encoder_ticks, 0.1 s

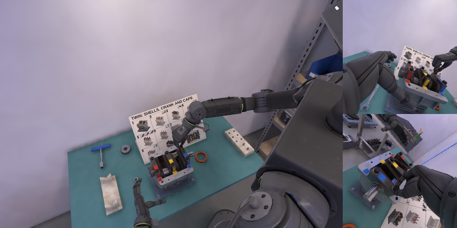R joints 35 30 -58 95 60 -57 -27, 464 -32 226, 0 0 -100, 29 96 0, 0, tips 7 31 105, 18 50 105, 5 38 59, -9 35 52, -18 34 47. L joints 37 63 -97 89 56 42 67, 416 206 226, 13 -92 -36, -98 -7 -20, 81, tips 12 25 95, 18 -104 95, 3 -104 96, -10 -104 93, -24 -101 75. Torso joints 936. Base. Camera 138 363 976, 48 -50 -72, -75 -66 -4
2448,2387,1393,3125,2735,1395,1741,0,7,31,105,18,50,105,5,38,59,-9,35,52,-18,34,47,2465,2761,940,3066,2687,2530,2805,81,12,25,95,18,-104,95,3,-104,96,-10,-104,93,-24,-101,75,936,0,0,2048

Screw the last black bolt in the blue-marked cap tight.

2448,2388,1394,3125,2734,1396,1741,0,15,39,102,15,40,101,5,37,58,-9,35,52,-18,34,47,2465,2762,940,3067,2687,2530,2805,81,13,26,94,18,-104,95,4,-105,96,-10,-105,93,-24,-100,76,936,0,0,2048
